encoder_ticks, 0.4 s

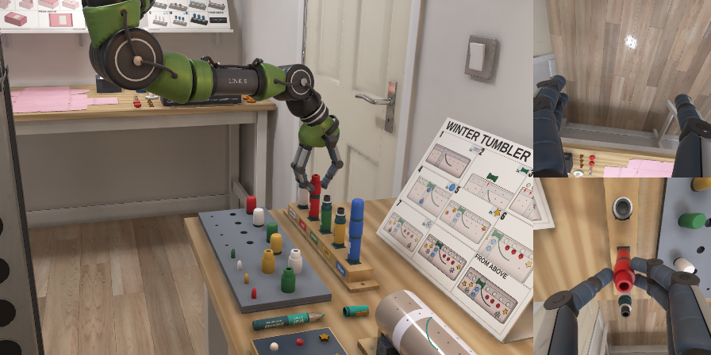R joints -11 4 81 -11 -46 -163, 546 -143 104, 0 0 -100, -100 2 0, 20, tips 0 -19 145, 12 18 146, -12 19 146. L joints 65 32 64 -38 -110 -74, 253 741 238, 0 0 -100, -100 0 0, 126, tips 0 75 145, 12 -74 147, -12 -74 147. Torso joints 842. Base. Camera 22 -1178 519, 34 88 -33, 93 -36 2
1921,2093,2970,1925,1525,193,20,0,-19,145,12,18,146,-12,19,146,2787,2407,2776,1612,795,1207,126,0,75,145,12,-74,147,-12,-74,147,842,0,0,2048

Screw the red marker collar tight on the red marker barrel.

1920,2093,2970,1924,1524,195,1,0,-5,138,12,10,142,-12,10,142,2787,2407,2776,1612,795,1208,126,0,75,145,12,-74,147,-12,-74,147,841,0,0,2048
